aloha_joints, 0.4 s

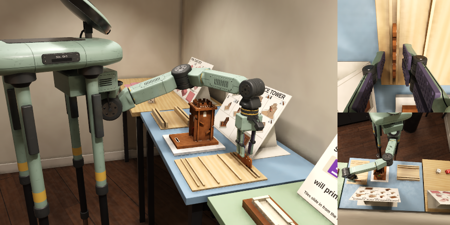R joints 23 111 97 71 68 90 20, 539 -526 933, 0 -1 -100, -93 38 0, 29. Torso joints 617. Base. Camera -288 -1116 1418, 57 75 -32, 80 -61 1
[0.400, 1.939, 1.693, 1.236, 1.184, 1.574, 0.342, 0.24, 0.617, 0.000, 0.000, 0.000]

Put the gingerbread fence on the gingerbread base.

[0.391, 1.909, 1.710, 1.268, 1.207, 1.537, 0.327, 0.18, 0.617, 0.000, 0.000, 0.000]
